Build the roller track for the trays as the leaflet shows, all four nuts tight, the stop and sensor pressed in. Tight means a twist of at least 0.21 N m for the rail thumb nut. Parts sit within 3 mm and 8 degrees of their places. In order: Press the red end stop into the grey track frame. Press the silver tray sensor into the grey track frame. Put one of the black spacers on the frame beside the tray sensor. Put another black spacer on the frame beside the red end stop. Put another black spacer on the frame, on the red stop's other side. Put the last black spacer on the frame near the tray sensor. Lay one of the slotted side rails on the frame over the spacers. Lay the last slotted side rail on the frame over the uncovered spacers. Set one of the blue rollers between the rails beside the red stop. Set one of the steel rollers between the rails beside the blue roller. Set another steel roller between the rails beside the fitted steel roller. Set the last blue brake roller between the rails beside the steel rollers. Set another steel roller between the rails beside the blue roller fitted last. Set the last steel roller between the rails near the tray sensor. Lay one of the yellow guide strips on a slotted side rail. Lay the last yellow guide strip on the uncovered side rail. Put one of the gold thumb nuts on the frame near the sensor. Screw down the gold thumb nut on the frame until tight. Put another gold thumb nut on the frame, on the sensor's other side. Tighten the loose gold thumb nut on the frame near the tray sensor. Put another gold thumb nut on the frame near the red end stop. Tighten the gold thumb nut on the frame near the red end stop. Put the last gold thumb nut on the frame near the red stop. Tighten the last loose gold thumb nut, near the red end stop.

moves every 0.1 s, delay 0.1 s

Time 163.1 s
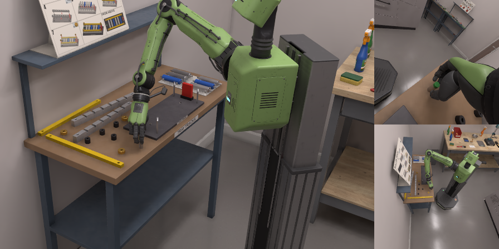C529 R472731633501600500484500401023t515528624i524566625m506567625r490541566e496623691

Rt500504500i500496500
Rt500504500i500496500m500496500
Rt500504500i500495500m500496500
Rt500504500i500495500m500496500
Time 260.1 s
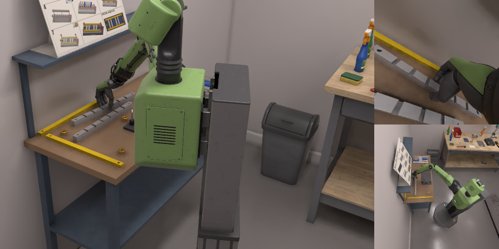C529 R427736704500600500421500561034t515522624i521571625m504571625r488572622e483638650

hold
hold
hold
hold
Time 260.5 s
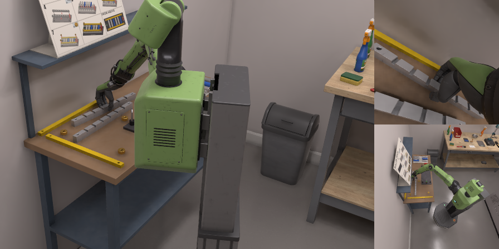C529 R427736703500600500421500561034t515522624i521571625m504571625r488572622e483639650

Rt500505500i500495500m500496500r500495500
hold
Rt500505500i500495500m500495500r500495500
Rt500504500i500495500m500495500r500495500
Rt500504500i500495500m500496500r500495500
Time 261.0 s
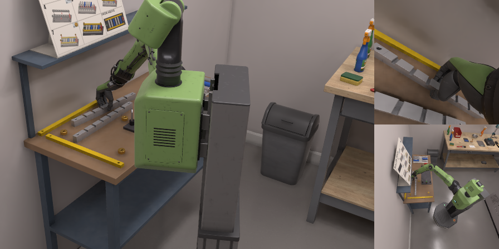C529 R427736703500600500421500561022t515528624i521565626m504565625r488565622e483639650

Rt500504500i500494500m500495500r500495500
Rt500504500i500499500m500495500r500495500
Rt500501500i500498499m500500499r500499500
Rt501509497i500494498m500499499r500498499
Rt501517494i499490497m500497498r500497499
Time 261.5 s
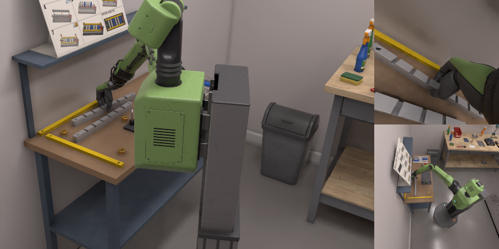C529 R427736703500600500421500561016t515531624i521562625m504563625r488562622e483639650

R501500500t502520493i499488496m500495498r500496499
R500500499t502518494
Rt502518494m500495498
R501500500r500496498
R500500500t502519494
R500499500
R500495500e500495500
R500487500e500488500
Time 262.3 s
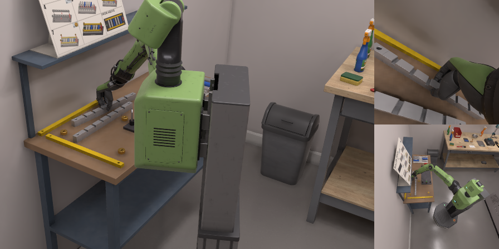C529 R427736703500600500420500561015t515532624i521561625m504562625r487562622e483638650

R499478499e500480500
R500472498i500488496m501496499r501498500e501477500
R500466498e502477500
R500468499e502477500
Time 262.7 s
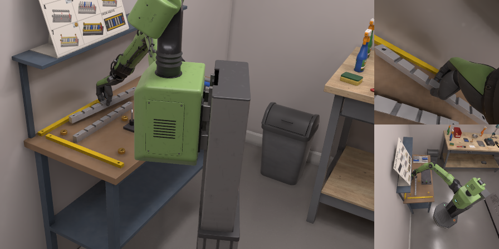C529 R427727703500600500420500560015t516532624i521562625m504562625r488561621e483629650

R501472499t500519493r500497499e500477500
R501474498e500478500
R501473497e500478500
R501473497e500478500
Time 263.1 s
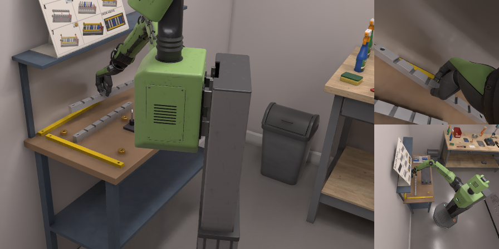C529 R427717704499600499420500560015t516532624i521562626m504562625r488561622e483619650

R502477498e499478500
R502484498e498483500
Re498492500
hold
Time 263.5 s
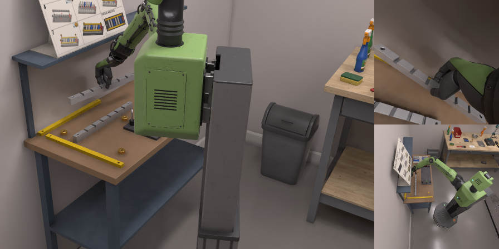C529 R427709703500600500421500561015t516532624i521562626m504562625r487561622e483611650

Rt499518494
hold
hold
R511503501
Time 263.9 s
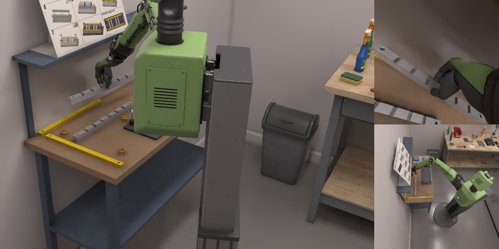C529 R427709703500600500421500561015t516532624i521562625m504562625r487561622e483612650

R522508502500499500500
R532514503499498500500
R535515503499497500500
R531514501500498500500
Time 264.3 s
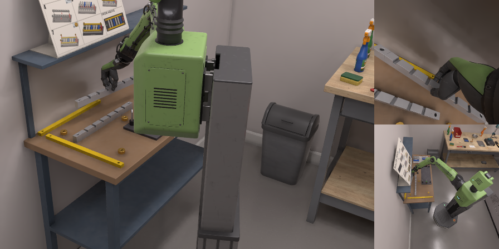C529 R437714704500600499419501559015t516532624i521562625m504562625r487561622e493617651

R522511499501498501500
R511505499
R503501500500500500500
hold
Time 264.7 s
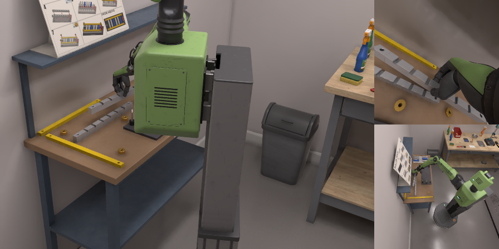C529 R446718704499600500418499557015t516532624i521562625m504562625r487561622e499620651

hold
hold
hold
R500496499
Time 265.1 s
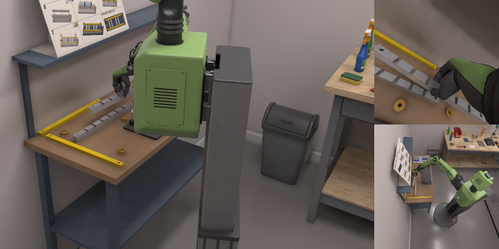C529 R445719704500600500418500558015t516532624i521562625m504562625r487561622e499620651

R500489499e499492500
R499481499e499483500
R500474499e498478500
R500472499e498476500
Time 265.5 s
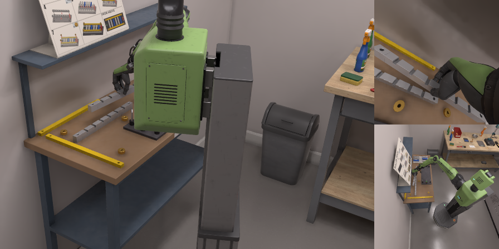C529 R445714704500600500418500558015t516532624i521562625m504562625r487561622e499613651

R501473499e499477500
R501478499e500479500
R501486499e501488500
Re500497500
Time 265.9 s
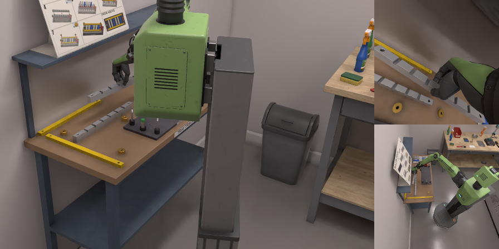C529 R445704704500600500418500558015t515532624i521562626m504562625r487561622e499605651

hold
R499499500
hold
hold
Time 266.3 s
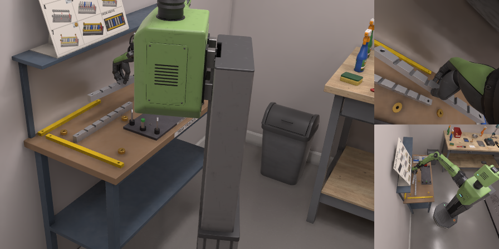C529 R445704704500600500418500558015t515532624i521562625m504562625r487561622e499605651

R511500503499499499500
R523503508498497497500
R535504512498496496500
R541502513497496496500
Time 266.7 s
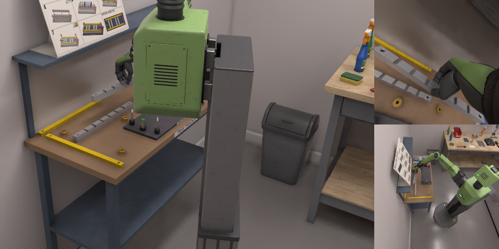C529 R452705706503600498417503555015t515532624i521562625m504562625r487561622e502607651

R544500512496497496500
R543499509496497496500
R536500504497497496500
R528502501499497497500
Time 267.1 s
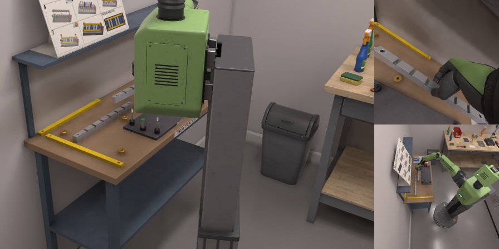C529 R471706709508599492415511551015t515532624i521562625m504562625r487561622e508610650

R518504500501498499500
R511506499502499501500
R504505498502500502500t502519493
R501504498502500502500
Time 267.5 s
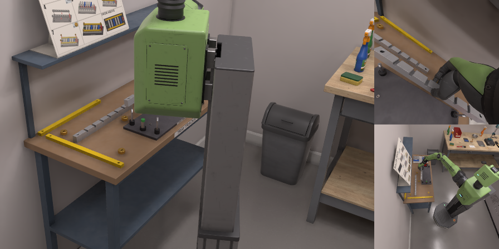C529 R478709709509599493413511549015t515532624i521562626m504562625r487561622e512613649

hold
hold
hold
hold
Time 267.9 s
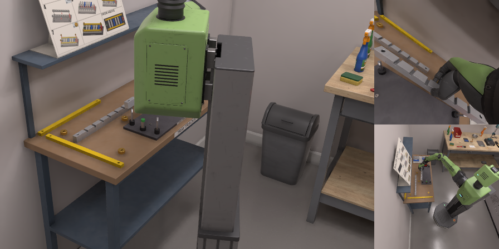C529 R478710709508600495413509549015t515532624i522562626m504562625r487561622e512613649

hold
R501498499500500501500
R501499499
R502500498500499502500
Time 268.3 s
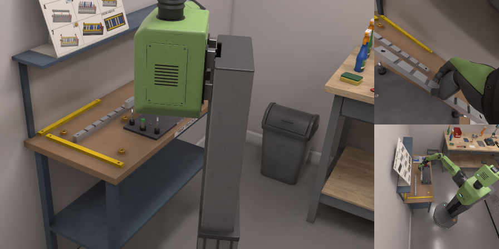C529 R478710709507600494413509549015t515532624i522562626m504562625r487561622e513614648

R502500498500498502500
R502501498501498503500
R502501498501498503500
R502501497
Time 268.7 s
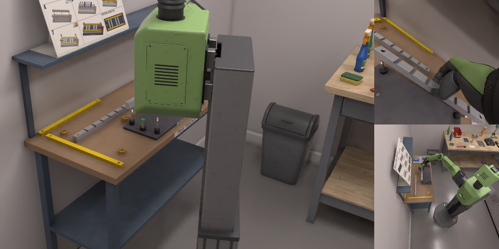C529 R479711708503600495412505546015t515532624i522562626m504562625r487561622e515616647

R501500498500499502500
hold
hold
hold
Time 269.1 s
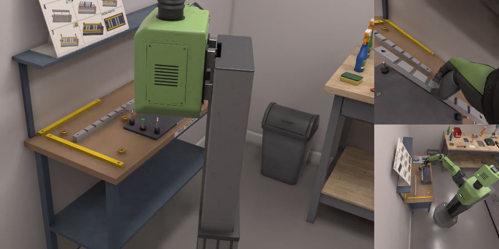C529 R479712707501600495411503545015t515532624i522562626m504562625r487561622e516618647

hold
hold
R501499500501499503500
R503501501501499505500
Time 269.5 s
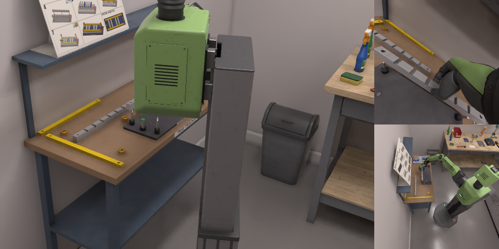C529 R479712708501600496411503545015t515532624i522562626m504562625r487561622e517618647

R503502501501500505500
R501502499501500503500
R500503499502500502500
R500504499502501503500
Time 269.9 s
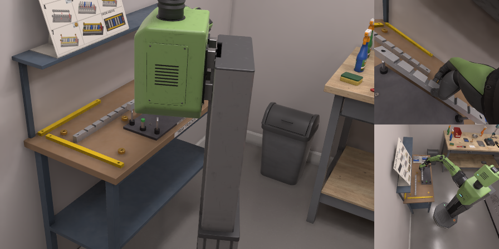C529 R480713708495600498410497544015t515532624i521562626m504562625r487561622e519622645

hold
hold
hold
hold
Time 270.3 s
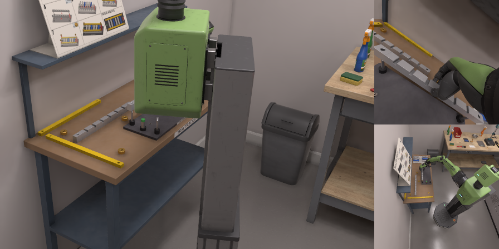C529 R480715708493600499411494545015t515532624i521562626m504562625r487561622e519624644

R500498499
R500499499501499500500
hold
R500499499
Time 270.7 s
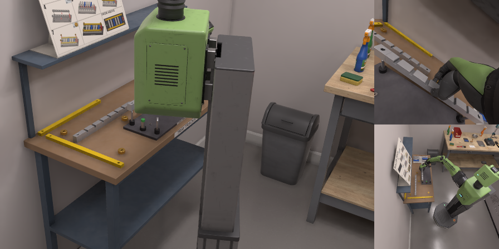C529 R480715708493600499411494544015t515532624i521562626m504562625r487560622e519624644

hold
hold
R500498499501500499500
R499498499t502519494i499487496r501496499
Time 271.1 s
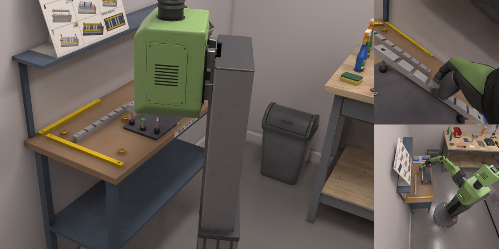C529 R480715708493600499410494544015t515532624i521562626m504562625r487560622e519624644

hold
hold
R501499500
hold
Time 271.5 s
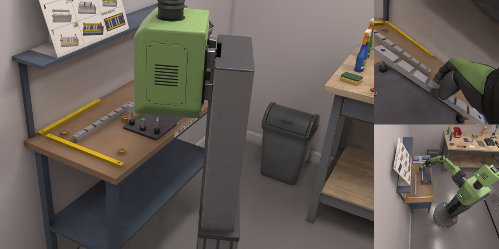C529 R480715708494600500410495544015t515531624i521561626m504561625r488560622e519624644

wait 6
R499498499
hold
R499498499
hold
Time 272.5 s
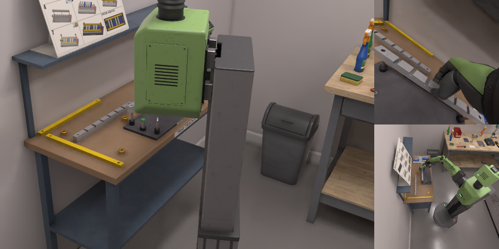C529 R480715708494600500410495544015t515531624i521561626m504561625r488560622e519624644

hold
R499500499e499502501
R499507499e499508501
R500515500e500516500
R500520500e500521500
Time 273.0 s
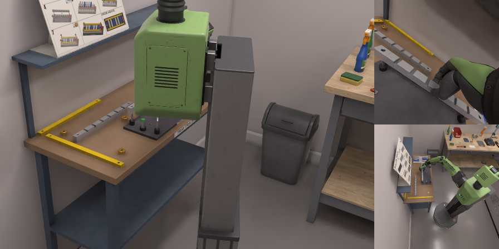C529 R480719707494600500410494544015t515531624i521561626m504561625r488560622e519627644

R499520500t503520493m499496498r500497499e499521500
R499515500e499517501
R500506499e499509500
R500500499e500502500
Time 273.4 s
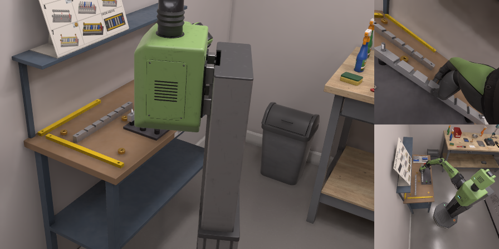C529 R480726708494600500410495544015t515531624i521561626m503561625r488560622e519635645

hold
hold
R499500500t502511497i499493498m500498500r500498499
Rt500501500i500499500m500499500r500499500
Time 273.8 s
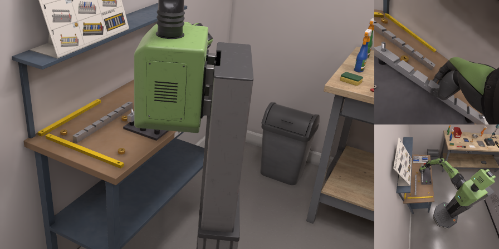C529 R480726708494600500410494544015t515531624i521561626m503561625r488560622e519635645

R500499499t500499500i500501500m500501500r500502500
Rt500498500i500503500m500503500r500503500
Rt500497500i500504500m500504500r500504500
Rt500495500i500507500m500507500r500508500
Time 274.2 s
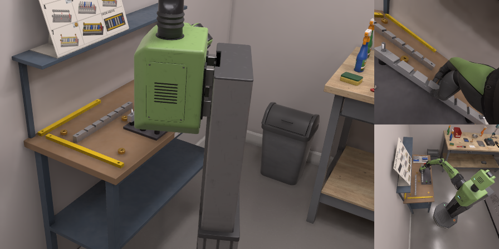C529 R480726708494600500410495544021t515528625i521564626m503564625r488563622e519635645

Rr500507500
R501499500i500503499m501503500
hold
hold
